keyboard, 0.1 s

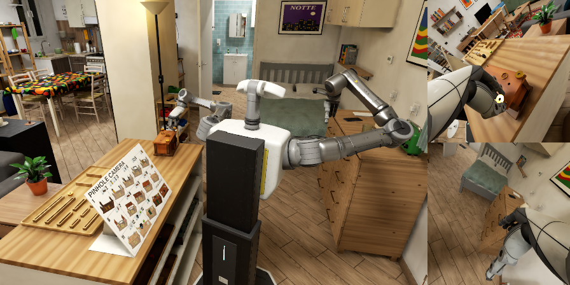R 610 482 1350, 0 100 0, 49 0 87, 104, tips 9 -10 133, 25 112 135, 7 113 135, -11 113 131. L -267 681 1695, 0 100 1, 58 -1 81, 16, tips 16 -34 134, 26 -66 135, 7 -67 136, -11 -46 60. Base. Camera 808, 0 42 91, 100 0 0

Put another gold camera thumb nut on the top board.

L> a1 x15
